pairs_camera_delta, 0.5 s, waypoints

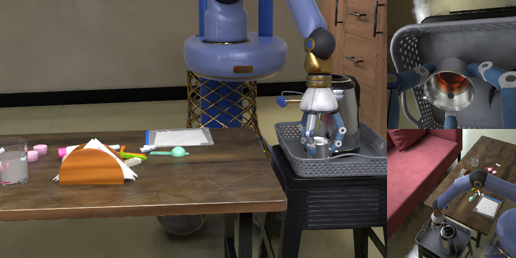R 306 45 1343, 2 99 16, 55 -14 82, 48, tips 0 -32 147, 27 15 146, -29 16 146. Camera 464, -2 -96 -28

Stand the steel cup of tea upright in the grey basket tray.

position x=+0 y=+10 z=+2 rotation rx=+0.0 ry=-0.1 rz=-0.1 grip=-15 thumb thumb_x=+0 thumb_y=+15 thumb_z=-4 index index_x=-17 index_y=-10 index_z=-7 middle middle_x=+19 middle_y=-12 middle_z=-8
